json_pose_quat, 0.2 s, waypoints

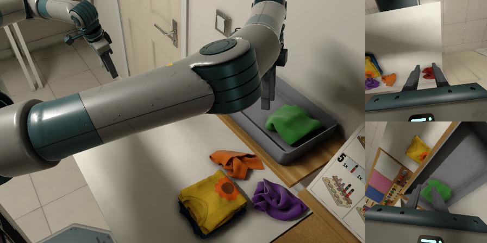R 741 -284 494, 5 -21 -98, 86 51 -6, 36. L 484 273 343, 21 0 -98, 0 100 0, 40. Base. Camera 176 -716 1115, 37 58 -73, 84 -54 0
{"right": {"position": [0.741, -0.284, 0.494], "rotation": [0.072, 0.490, 0.865, -0.078], "gripper": 0.036}, "left": {"position": [0.484, 0.273, 0.343], "rotation": [0.105, 0.001, 0.995, -0.002], "gripper": 0.040}, "base": [0.000, 0.000, 0.000]}

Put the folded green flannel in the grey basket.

{"right": {"position": [0.756, -0.267, 0.494], "rotation": [0.065, 0.369, 0.914, -0.155], "gripper": 0.034}, "left": {"position": [0.485, 0.273, 0.343], "rotation": [0.104, -0.005, 0.995, -0.001]}}
